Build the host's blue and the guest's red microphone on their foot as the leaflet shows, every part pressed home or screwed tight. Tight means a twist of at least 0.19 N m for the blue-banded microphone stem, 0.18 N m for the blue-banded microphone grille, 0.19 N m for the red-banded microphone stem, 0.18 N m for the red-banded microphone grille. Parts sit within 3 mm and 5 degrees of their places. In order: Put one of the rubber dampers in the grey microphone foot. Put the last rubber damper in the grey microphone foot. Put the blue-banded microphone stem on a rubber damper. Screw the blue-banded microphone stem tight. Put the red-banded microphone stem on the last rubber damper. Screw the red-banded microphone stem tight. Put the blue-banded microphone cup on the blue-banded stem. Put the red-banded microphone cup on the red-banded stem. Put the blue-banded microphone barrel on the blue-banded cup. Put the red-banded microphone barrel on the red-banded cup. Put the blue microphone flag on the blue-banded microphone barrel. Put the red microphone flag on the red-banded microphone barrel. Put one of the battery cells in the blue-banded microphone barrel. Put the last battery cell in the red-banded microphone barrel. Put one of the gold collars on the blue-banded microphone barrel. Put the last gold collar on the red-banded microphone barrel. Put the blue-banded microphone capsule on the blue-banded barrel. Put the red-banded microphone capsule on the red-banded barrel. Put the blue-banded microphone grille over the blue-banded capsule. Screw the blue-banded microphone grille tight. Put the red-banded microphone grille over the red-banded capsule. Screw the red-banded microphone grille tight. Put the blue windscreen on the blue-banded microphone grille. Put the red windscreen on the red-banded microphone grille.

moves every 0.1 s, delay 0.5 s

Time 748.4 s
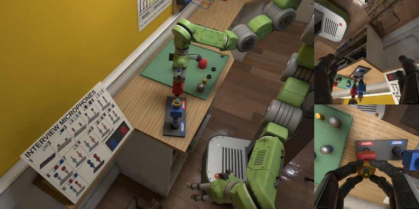C550 R525687448501600500490500400011t519487646i518513646m482513646r482484646e595647471 L546696321483587546407500464126t518574647i518426647m482426647r482574647e599647358

Ri502481491m502484493r502519492
R501501501i502481491m502484493r502519492
Ri502481491m502484493r502519491
R502502501i502481491m502484493r502519491
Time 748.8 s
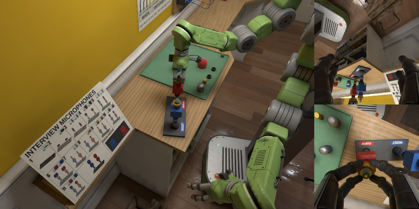C550 R525689448501600500490500400011t519487646i518513646m482513646r482484646e595648471 L546696321483587546407500464126t518574647i518426647m482426647r482574647e599647358

Ri502481492m502484493r502519492
R501503501i502482491m502484493r502519492
R501499501500500500500i502482491m502484493r502519492
Ri502482492m502484494r502519492
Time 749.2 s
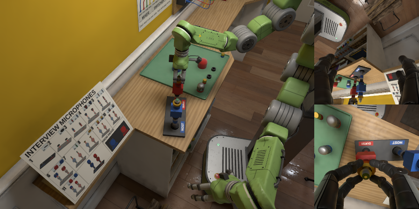C550 R525689447500600500490500400011t519487646i518513646m482513646r482484646e595648471 L547696321483587546407500464126t518574647i518426647m482426647r482574647e599647358

Ri502482492m502484493r502519492
Ri502482492m502484493r502519492
Ri502482492m502484493r502519492
Ri502482492m502484493r502519492
R501500501t499506498i501489496m501491497r501511496
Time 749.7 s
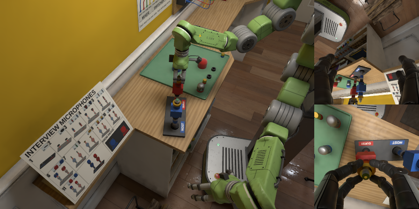C550 R525689447500600500490500400011t519487646i518513645m482513646r482484646e595648471 L546696321483587546407500464126t518574647i518426647m482426647r482574647e599647358

Rt500501500i500499500m500499500r500501500
Rt500499500i500501500m500501500r500499500
Rt500498500i500501500m500502500r500499500
Rt500498500i500502500m500502500r500499500
Rt500498500m500502500r500498500
Rt499491500i500508500m500509500r500492500
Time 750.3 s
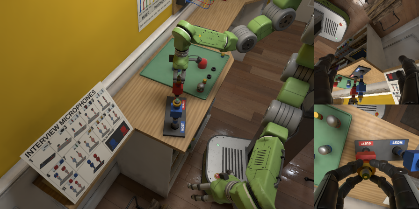C550 R525689447500600500490500400012t519486646i518514646m482513646r482483646e595648471 L546696321483587546407500464126t518574647i518426647m482426647r482574647e599647358

Rt499487500i500512500m500512500r500488500
Rt499491500i500510500m500509500r500491500
Ri500505500r500497500
Rr500501500
Rt500501500
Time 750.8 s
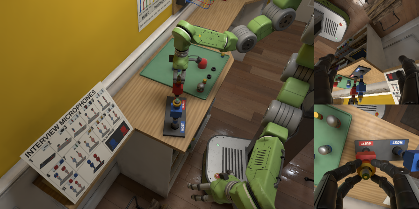C550 R525689447500600500490500400018t519483646i518517646m482516646r482480646e595648471 L546696321483587546407500464126t518574647i518426647m482426647r482574647e599647358

hold
hold
R501495501
R501491501
